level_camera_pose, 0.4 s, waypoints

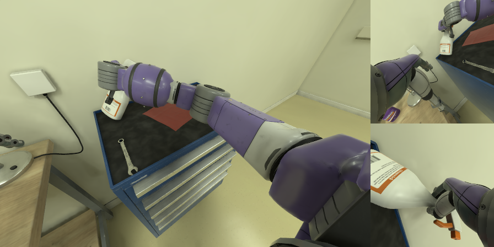R -256 209 560, 24 56 79, -78 -37 50, 5, tips 16 35 123, 24 57 124, 9 54 123, -10 44 55. L -349 214 118, -7 97 25, 28 26 -92, 96, tips 15 13 123, 24 -104 125, 7 -106 125, -10 -40 66. Camera 371, 0 65 76, 100 0 0
R436552390524556579422463550005t500500500i500500500m500500500r500500500 L413554279493597525528526408096t500500500i500500500m500500500r500500500

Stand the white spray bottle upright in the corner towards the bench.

R432547386521541589413466537000t501532485i497486494m497487492r500499500 L413553279493597525528526408096t500499500i500498499
